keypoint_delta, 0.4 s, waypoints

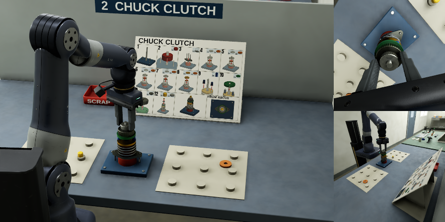R -132 857 1520, 0 100 0, -77 0 63, 41. Base. Camera 1012, 0 47 88, 100 0 0

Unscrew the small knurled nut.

R500500501496501494504501503 B500500500
